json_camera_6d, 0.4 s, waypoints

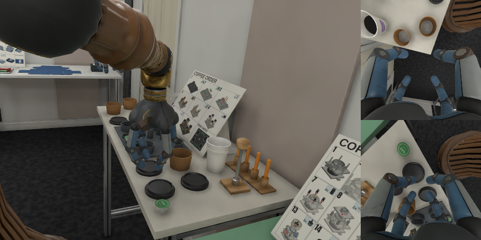R -80 112 752, -7 94 34, -60 -32 74, 46, tips 0 -33 179, 33 0 179, 0 32 179, -33 0 179. L -375 -276 1418, -8 94 32, -11 31 -94, 96, tips 0 58 179, 58 0 179, 0 -57 179, -57 0 179. Base. Camera 453, 9 -94 -33
{"right": {"position": [-0.080, 0.112, 0.752], "rotation": [-0.799, 0.151, -0.582, -0.597, -0.317, 0.737], "gripper": 0.046, "thumb": [0.000, -0.033, 0.179], "index": [0.033, 0.000, 0.179], "middle": [0.000, 0.032, 0.179], "ring": [-0.033, 0.000, 0.179]}, "left": {"position": [-0.375, -0.276, 1.418], "rotation": [0.990, 0.116, -0.078, -0.111, 0.313, -0.943], "gripper": 0.096, "thumb": [0.000, 0.058, 0.179], "index": [0.058, 0.000, 0.179], "middle": [0.000, -0.057, 0.179], "ring": [-0.057, 0.000, 0.179]}, "base": [0.000, 0.000, 0.000]}

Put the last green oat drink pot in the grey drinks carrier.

{"right": {"position": [-0.047, 0.155, 0.677], "rotation": [-0.643, 0.204, -0.738, -0.761, -0.277, 0.586], "gripper": 0.046, "thumb": [0.000, -0.032, 0.179], "index": [0.033, 0.000, 0.179], "middle": [0.000, 0.032, 0.179], "ring": [-0.033, 0.000, 0.179]}, "left": {"position": [-0.375, -0.276, 1.418], "rotation": [0.990, 0.117, -0.078, -0.111, 0.314, -0.943], "gripper": 0.096, "thumb": [0.000, 0.058, 0.178], "index": [0.058, 0.000, 0.179], "middle": [0.000, -0.057, 0.179], "ring": [-0.057, 0.000, 0.179]}, "base": [0.000, 0.000, 0.000]}
